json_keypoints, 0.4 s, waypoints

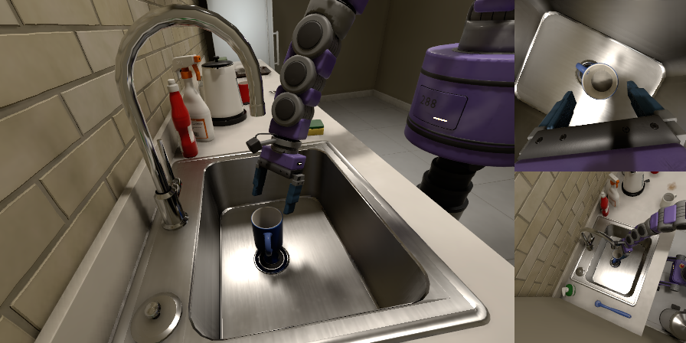R 670 96 138, 32 20 -92, 53 -85 0, 94. Camera 774 522 504, -14 -83 -54, -97 22 -8
{"arm": {"points": [631.3, 72.2, 249.5, 640.1, 144.6, 138.4, 700.2, 47.7, 138.6]}}

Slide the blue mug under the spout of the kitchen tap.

{"arm": {"points": [659.3, 91.8, 166.4, 668.0, 164.1, 55.3, 728.2, 67.3, 55.5]}}
